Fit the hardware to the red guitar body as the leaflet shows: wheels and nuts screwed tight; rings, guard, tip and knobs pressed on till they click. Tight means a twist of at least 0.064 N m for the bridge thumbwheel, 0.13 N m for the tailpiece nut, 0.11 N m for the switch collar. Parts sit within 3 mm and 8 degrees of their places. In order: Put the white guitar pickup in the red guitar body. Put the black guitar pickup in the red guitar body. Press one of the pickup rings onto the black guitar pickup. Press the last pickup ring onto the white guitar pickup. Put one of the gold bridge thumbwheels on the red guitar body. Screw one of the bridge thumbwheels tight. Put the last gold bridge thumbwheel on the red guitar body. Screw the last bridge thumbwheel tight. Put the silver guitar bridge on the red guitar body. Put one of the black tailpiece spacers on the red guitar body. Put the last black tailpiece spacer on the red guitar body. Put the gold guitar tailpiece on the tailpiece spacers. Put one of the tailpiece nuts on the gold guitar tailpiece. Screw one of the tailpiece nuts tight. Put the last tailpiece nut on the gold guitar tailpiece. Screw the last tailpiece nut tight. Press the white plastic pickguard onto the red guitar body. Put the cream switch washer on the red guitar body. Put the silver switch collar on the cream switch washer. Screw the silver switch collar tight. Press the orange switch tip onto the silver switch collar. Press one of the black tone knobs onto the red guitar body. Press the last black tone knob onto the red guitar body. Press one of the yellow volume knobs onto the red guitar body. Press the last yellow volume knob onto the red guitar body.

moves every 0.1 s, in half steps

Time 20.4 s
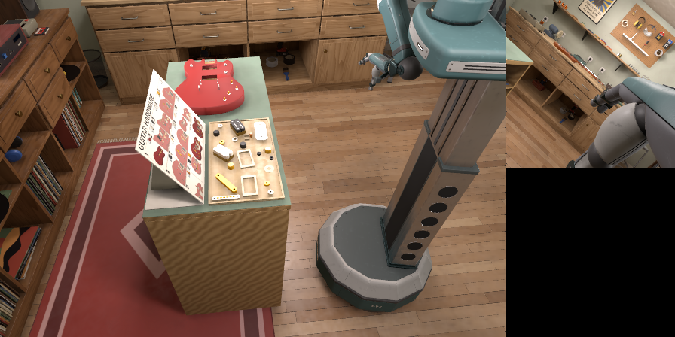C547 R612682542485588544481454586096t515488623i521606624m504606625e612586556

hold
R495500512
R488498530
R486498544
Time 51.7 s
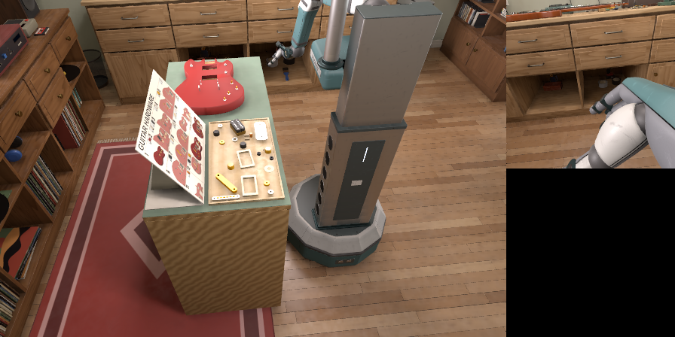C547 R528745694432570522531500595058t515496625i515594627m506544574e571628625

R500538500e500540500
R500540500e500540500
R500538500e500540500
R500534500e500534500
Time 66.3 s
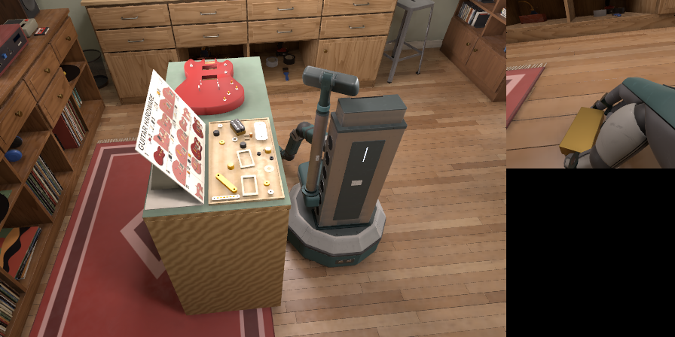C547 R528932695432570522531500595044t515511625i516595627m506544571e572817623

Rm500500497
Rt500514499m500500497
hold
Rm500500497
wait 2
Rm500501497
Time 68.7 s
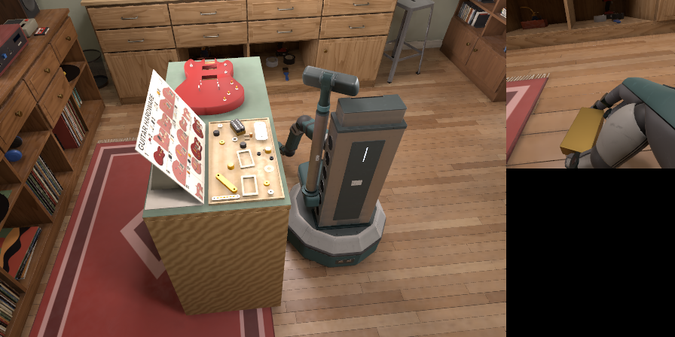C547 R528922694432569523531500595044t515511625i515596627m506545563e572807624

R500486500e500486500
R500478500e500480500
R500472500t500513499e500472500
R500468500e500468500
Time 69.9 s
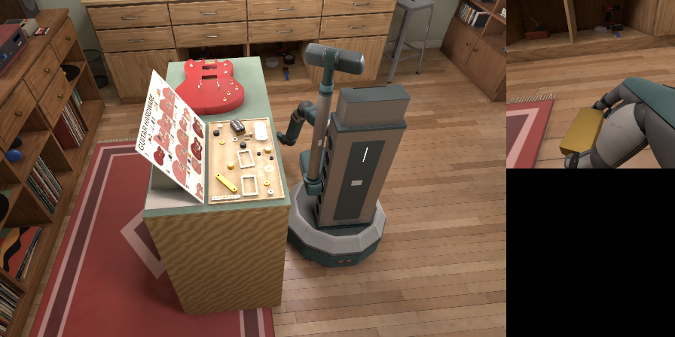C547 R528896694431569523531500595045t515511625i515596627m506545563e571782624

R500454500e500454500
R500458500e500458500
R500458500e500460500
R500456500e500456500
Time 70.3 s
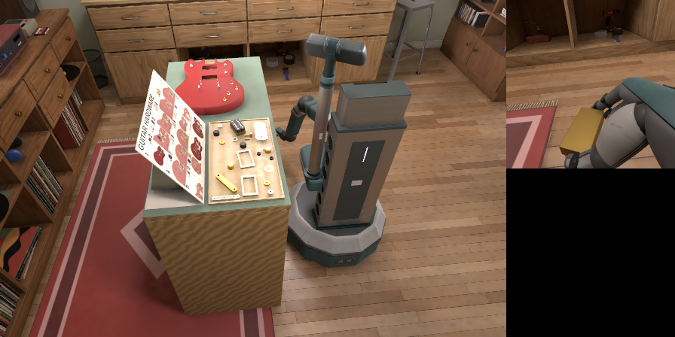C547 R528888694431569523531500595045t515511625i515596627m506545563e571773624

R500456500e500456500
R500458500e500458500
R500460500e500460500
R500460500e500462500
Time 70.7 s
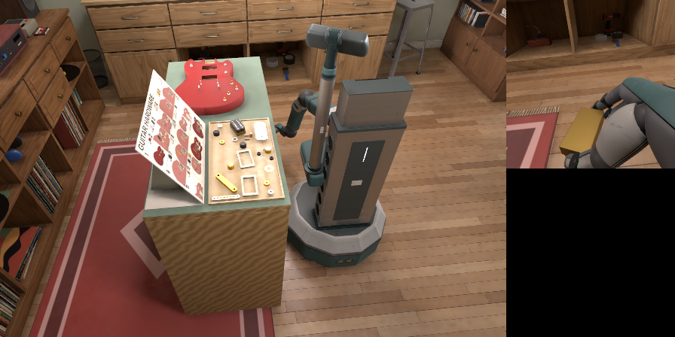C547 R528879694431569523531500595045t515511625i515596627m506545563e571765624

R500462500e503460500
R500460500e500460500
R500460500e500460500
R500460500e500460500
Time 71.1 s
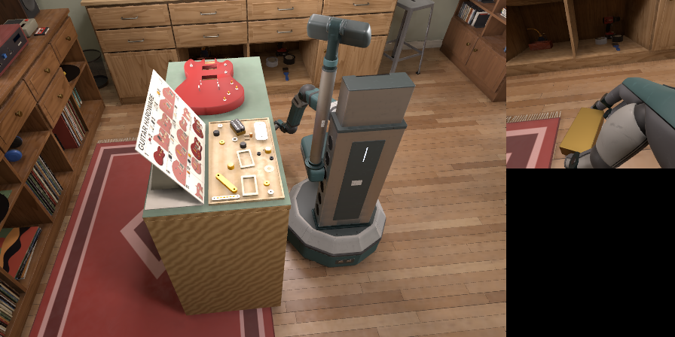C547 R528871694431569523531500595045t515511625i515596627m506545563e571757624

R500462500e500462500
R500464500e500464500
R500466500e500466500
R500466500e500466500
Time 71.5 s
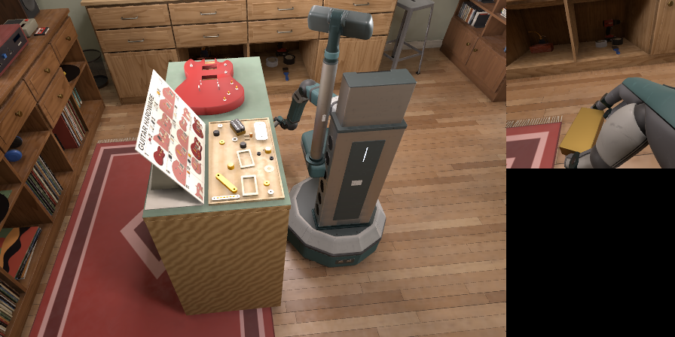C547 R528864694431569523531500595045t515511625i515596627m506545563e571749624

R500466500e500466500
R501470499e500470500
R500470500e503470500
R500466500e500466500
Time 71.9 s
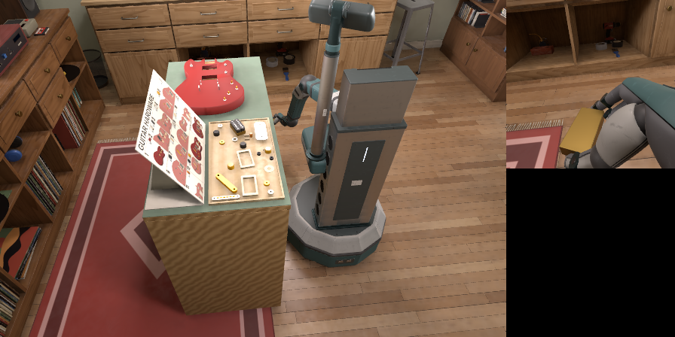C547 R528857694431569523531500595045t515511625i515596627m506545563e571743624

R500464500e503464500
R500460500e500460500
R500460500e500460500
R500460500e500460500
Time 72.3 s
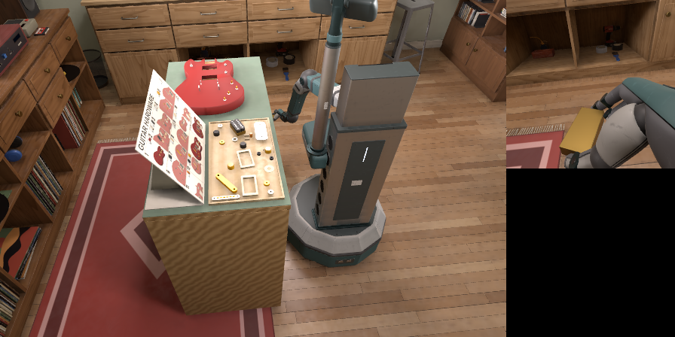C547 R528850694431569523531500595045t515511625i515596627m506545563e571735624

R500462500e500462500
R501462501e500462500
R500464500e500464500
R501468499i500495501e500468500
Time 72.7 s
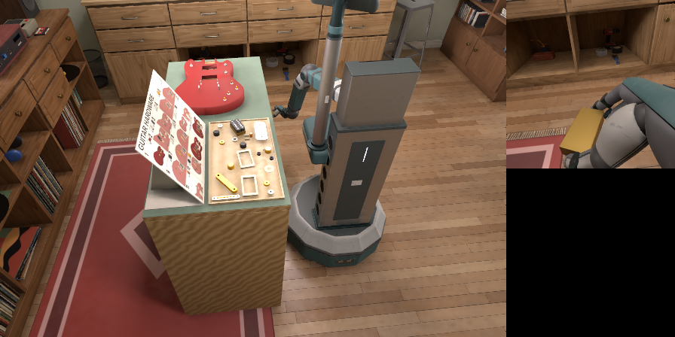C547 R528842694431569523531500595045t515511625i515596627m506545563e571728624

R500468500e499470499
R500464500e500464500
R500462500e500462500
R500464500e500464500
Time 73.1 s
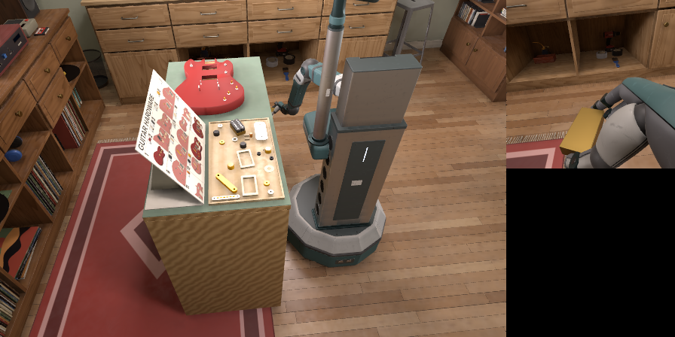C547 R528835694432569523531500595045t515511625i515596627m506545563e571721624

R500468500e501466499
R500462500e500462500
R500460500e500460500
R500464500e500464500
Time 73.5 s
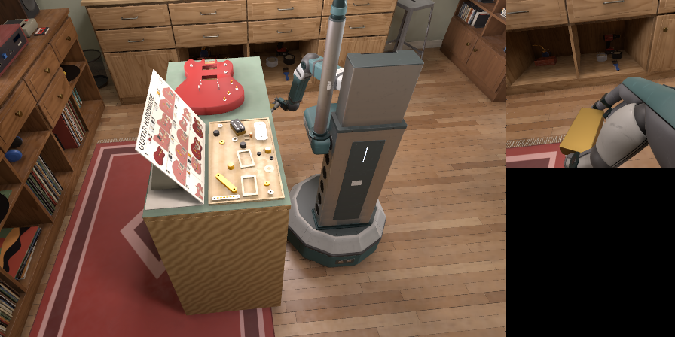C547 R528828695431569523531500595045t515511625i515596627m506545563e571713624

R501468499e500468500
R501472499e501472499
R500476500e501478499
R500486500
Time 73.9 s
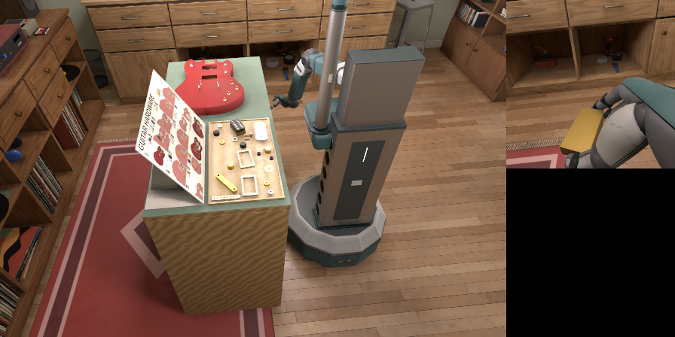C547 R528822694431569523531500595045t515511625i515596627m506545563e571707624

R500492500
hold
hold
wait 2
R500494500e500494500
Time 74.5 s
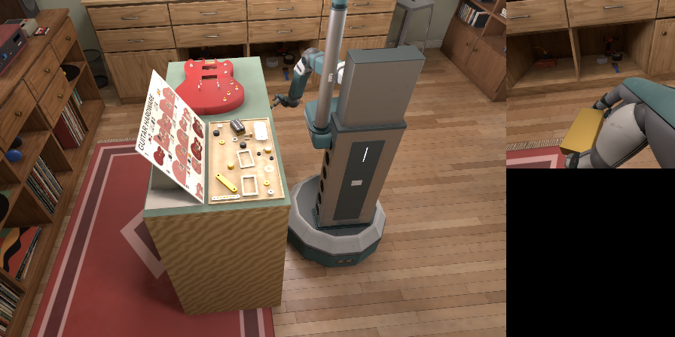C547 R528822694431569523531500595045t515511625i515596627m506545563e571707624

R500486500e500488500
R500478500e500480500
R501472501e500474500
R500468500e500468500
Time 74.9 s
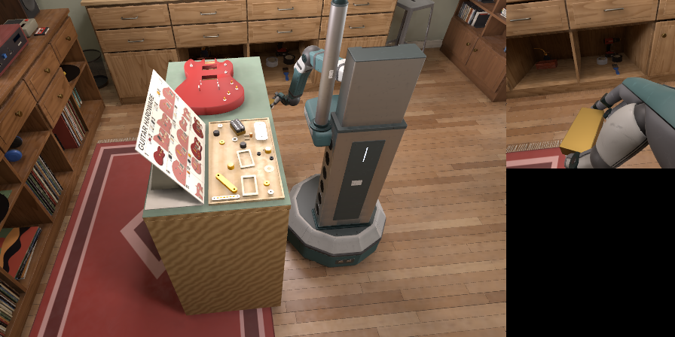C547 R528818694431569523531500595045t515511625i515596627m506545563e571703624

R500460500e500460500
R501452499e500452500
R503446500e500446500
R500444500e500444500
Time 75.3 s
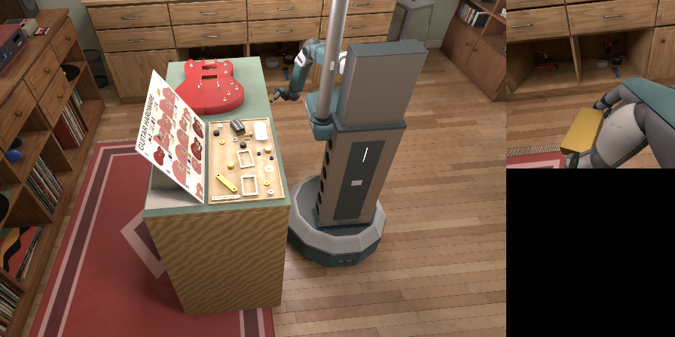C547 R528810694432569523531500595045t515511625i515596627m506545563e572693624

R500448500e500448500
R500450500e500450500
R500454500e500454500
R500454500e500454500
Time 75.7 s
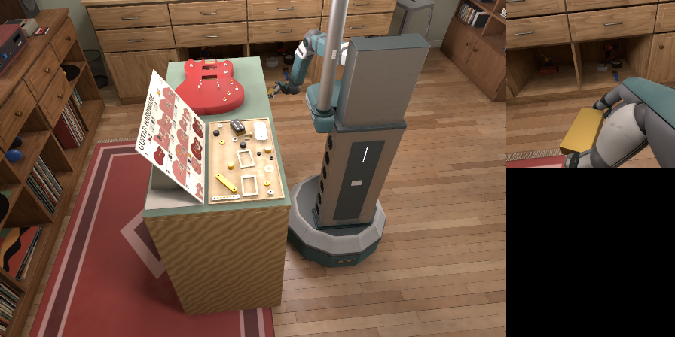C547 R528799695432569523531500595045t515511625i515596627m506545563e572683624

R500454500e500454500
R500456500e500456500
R500460500e500460500
R500464500e500464500
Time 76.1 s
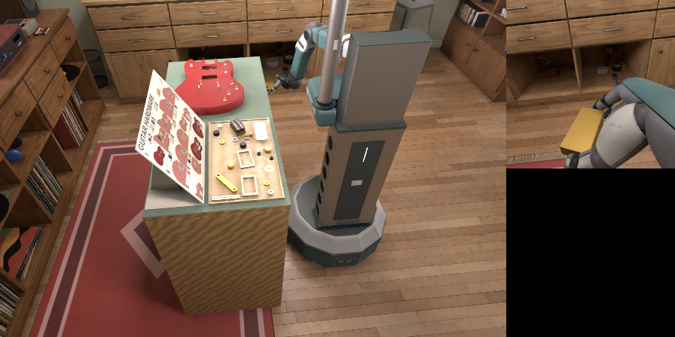C547 R528790694432569523531500595045t515511625i515596627m506545563e571674624

R500464500e500464500
R500466500e499468499
R500464500e500464500
R500464500e500464500
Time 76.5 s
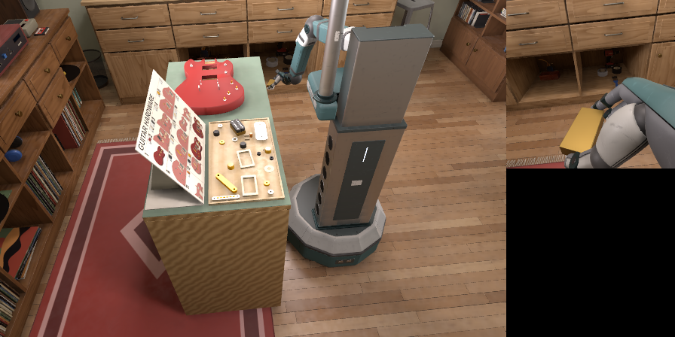C547 R528783695432569523531500595045t515511625i515596627m506545563e571667624

R501464499e500464500
R501462499e500462500
R500458500e500458500
R500462500e501460499
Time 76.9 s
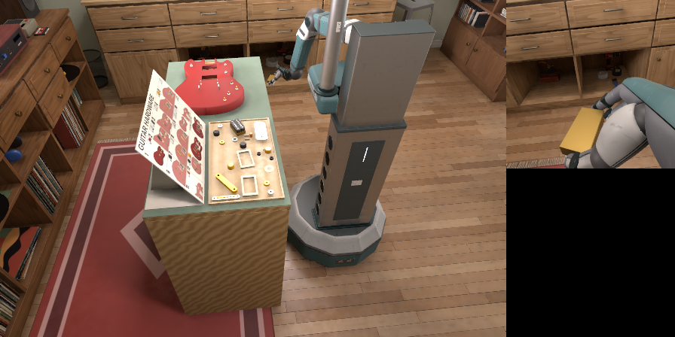C547 R528775694432569523531500595045t515511625i515596627m506545563e571659624

R500458500e500458500
R500458500e503456500
R500456500e500456500
R501458499e500458500
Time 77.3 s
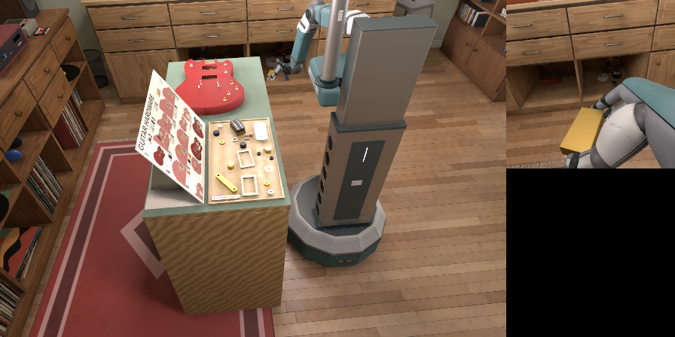C547 R528766694432569523531500595045t515511625i515596627m506545563e571651624

R500458500e500458500
R500460500e500460500
R500464500e500464500
R500466500e500466500
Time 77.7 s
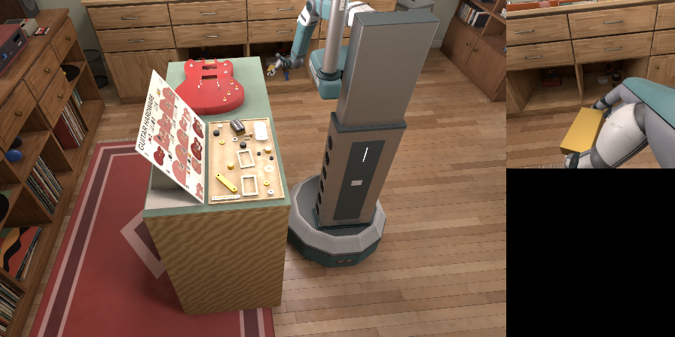C547 R528758694431569523531500595045t515511625i515596627m506545563e571643624

R500468500e503468500
R500464500e500464500
R500462500e500462500
R500462500e500462500
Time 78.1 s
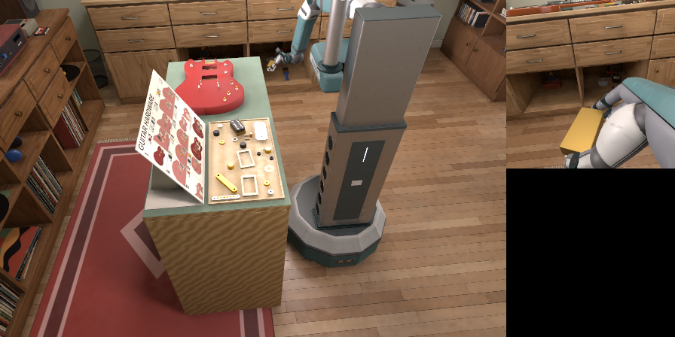C547 R528751694431569523531500595045t515511625i515596627m506545563e571636624

R501464499e500464500
R501464499e500464500
R500464500e500464500
R500466500e500466500
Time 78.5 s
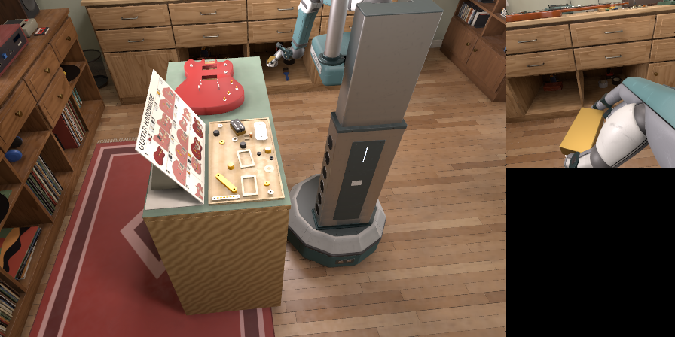C547 R528744694431569523531500595045t515511625i515596627m506545563e571629624

R500468500e503468500
R500464500e500464500
R501462501e500462500
R500466500e503466500
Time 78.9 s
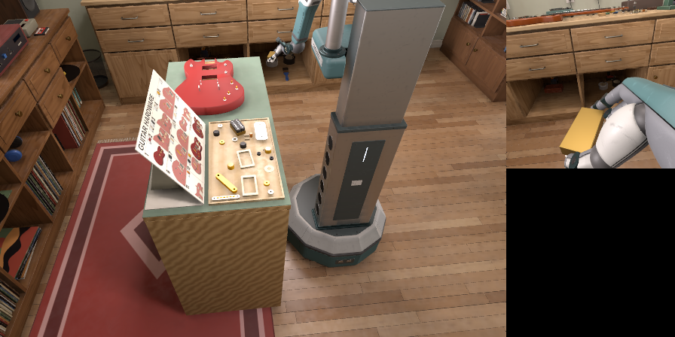C547 R528737694431569523531500595045t515511625i515596627m506545563e571622624

R500466500e500466500
R500468500e501468499
R501472499e501474499
R501480499
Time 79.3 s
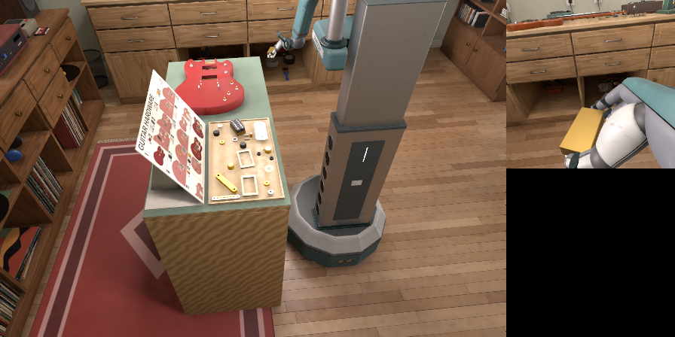C547 R528731694432569523531500595045t515511625i515596627m506545563e571615624

R500490500
hold
hold
hold
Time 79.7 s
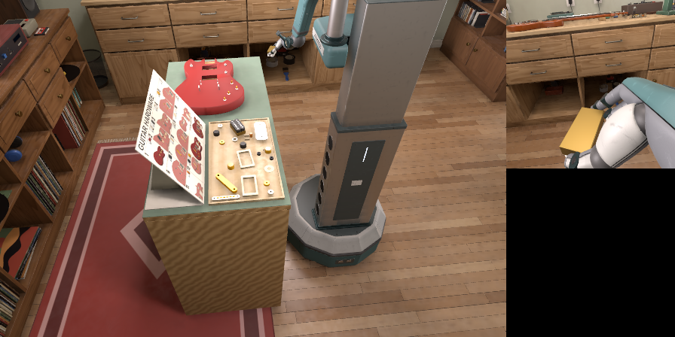C547 R528730695431569523531500595045t515511625i515596627m506545563e571614624

R501474499
R501450499
R501430501t502514499i499495501
R500426500
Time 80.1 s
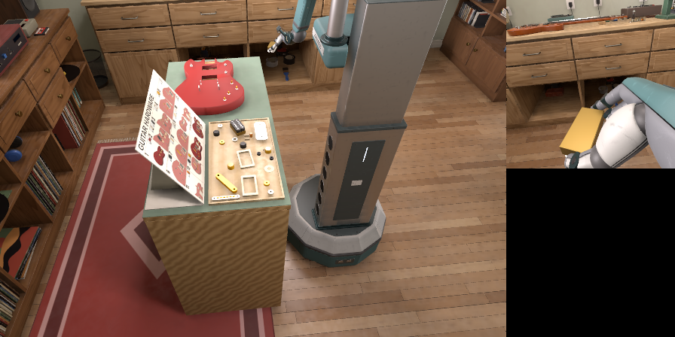C547 R528721694432569523531500595044t515511625i515596627m506545563e571606625

R499420499
R494420492497498497500
R482426472495490490500t502511499i501493502
R470440450496482483500
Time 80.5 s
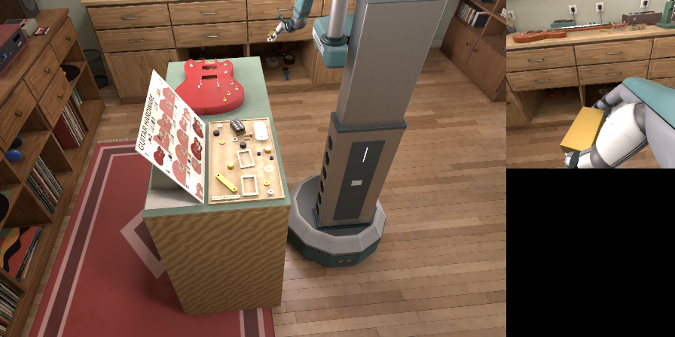C547 R527706692433571520529500596043t515513625i514597626m506545563e571589623

R461464434495476479500
R455486425495472476500t500511499i500492502
R453496424495470476500
R452498423498470476500
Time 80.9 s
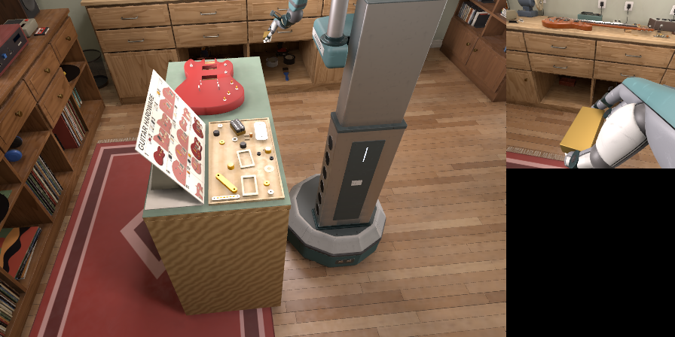C547 R519702677443582506510500599044t516512625i515597626m506545563e566579617

R453498421499468477500
R453498421501468479500
R453498421502468480500
R453498421502466480500
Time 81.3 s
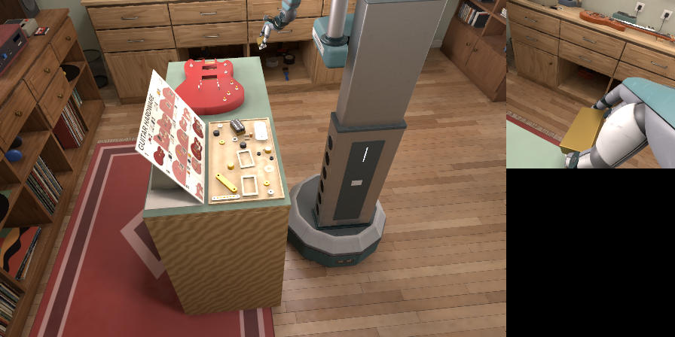C547 R510702661456590495487499599044t515512625i515596626m506545563e560574610

R456500421504466481500t500513498i501493501
R456500427505466483500
R462502432505468483500
R466502439505468483500
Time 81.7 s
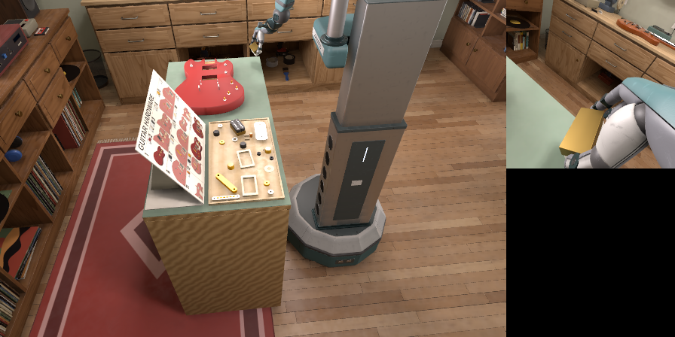C547 R503702646470595489464500593045t515510624i515595627m506545563e554572604

R472502444508468483500
R477502451509466484500
R481502455509468484500
R483504460509468484500
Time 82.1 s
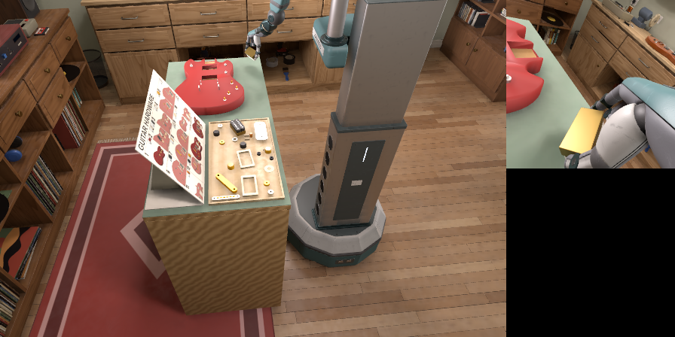C547 R499703636484598490443500582045t515510624i516595627m506545563e550570599

R486506462512468484500
R489506465514466485500
R492506465515466487500
R493506466514468488500
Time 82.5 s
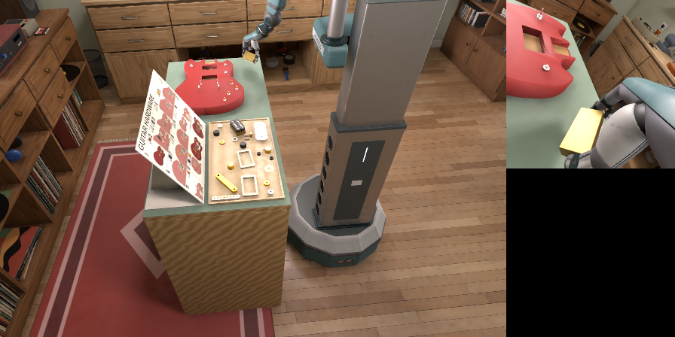C547 R497705630496600496427500568045t515510624i516595627m506545563e547570595

R494506468514468488500
R495508470515468489500
R495508470517468491500
R496508469517468491500
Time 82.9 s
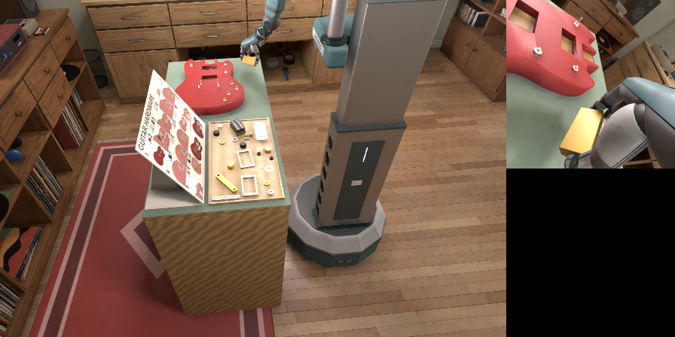C547 R496706625504600507413500550045t515510624i516595627m506545563e545571592

R496506469518468492500
R497506470518468492500t502514499i499495501
R497508470520468494500
R497508470521468495500t502516499
